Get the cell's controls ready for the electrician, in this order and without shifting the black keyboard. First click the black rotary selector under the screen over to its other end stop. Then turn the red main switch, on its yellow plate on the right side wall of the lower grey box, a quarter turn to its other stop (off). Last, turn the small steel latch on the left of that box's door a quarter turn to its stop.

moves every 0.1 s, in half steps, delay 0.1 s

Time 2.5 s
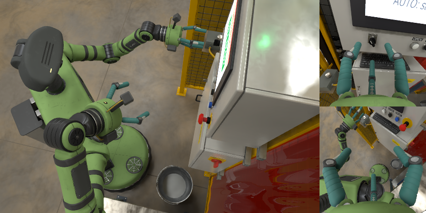C569 R470652309549567556581488443102e445663228 L534695395597500476480443420063e427743415

hold
L504500498500500500483
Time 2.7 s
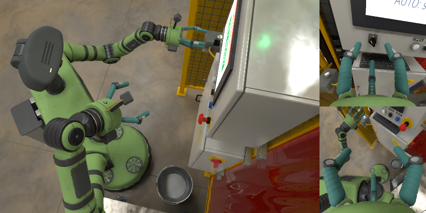C569 R470652309549567556581488443102e445663227 L534695395597500477481442420063e427743414

L517500495
L533498491
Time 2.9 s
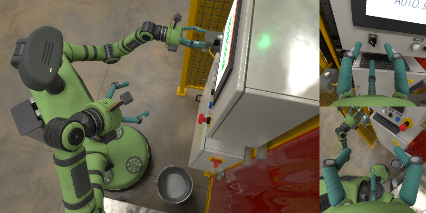C569 R470652309549567556581488443102e445663227 L534695395597500477481442420056e427743414

L547498489
L556498488
